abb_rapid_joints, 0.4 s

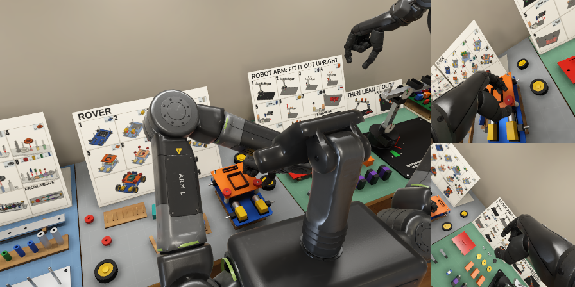R joints 141 56 -75 76 103 -105 4, 460 -351 410, 0 0 -100, 91 42 0, 17, tips 15 24 124, 15 69 126, 7 44 74, -10 40 66, -21 40 59. L joints 136 -2 -102 114 86 -93 132, 389 -57 117, 10 3 -99, -94 -33 -10, 36, tips 15 -21 124, 24 -72 125, 7 -72 125, -10 -40 66, -21 -39 60. Torso joints 179. Base. Camera -156 249 758, 73 -23 -64, -30 -95 0
T_ROB_R: MoveAbsJ [140.9,56.0,-75.2,75.8,103.0,-105.0,4.1], vmax, fine, tool0;
T_ROB_R: g_MoveTo 17.3;
T_ROB_R: Set_thumb [15.4,24.2,124.1];
T_ROB_R: Set_index [15.5,69.4,125.7];
T_ROB_R: Set_middle [6.5,43.6,73.8];
T_ROB_R: Set_ring [-9.8,40.0,65.8];
T_ROB_R: Set_little [-21.0,39.6,59.4];
T_ROB_L: MoveAbsJ [135.6,-2.1,-102.0,114.3,86.3,-93.2,132.1], vmax, fine, tool0;
T_ROB_L: g_MoveTo 35.7;
T_ROB_L: Set_thumb [14.9,-21.3,124.0];
T_ROB_L: Set_index [23.8,-72.0,125.1];
T_ROB_L: Set_middle [6.6,-71.9,124.9];
T_ROB_L: Set_ring [-10.3,-40.0,66.1];
T_ROB_L: Set_little [-21.1,-38.9,59.5];
Set_torso [178.6];
Set_base [0.0,0.0,0.0];

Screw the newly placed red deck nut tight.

T_ROB_R: MoveAbsJ [140.1,56.4,-75.4,76.4,103.0,-104.5,4.2], vmax, fine, tool0;
T_ROB_R: g_MoveTo 17.9;
T_ROB_R: Set_thumb [15.8,23.8,124.7];
T_ROB_R: Set_index [15.3,68.4,125.4];
T_ROB_R: Set_middle [6.5,43.7,73.8];
T_ROB_R: Set_ring [-9.9,40.1,65.8];
T_ROB_R: Set_little [-21.0,39.2,60.0];
T_ROB_L: MoveAbsJ [131.3,-2.1,-101.2,114.5,83.2,-95.8,132.9], vmax, fine, tool0;
T_ROB_L: g_MoveTo 35.9;
T_ROB_L: Set_thumb [15.0,-21.3,124.0];
T_ROB_L: Set_middle [6.6,-72.5,124.9];
T_ROB_L: Set_ring [-10.4,-40.1,65.4];
T_ROB_L: Set_little [-20.8,-38.9,59.5];
Set_torso [182.1];
Set_base [-0.1,0.0,0.0];
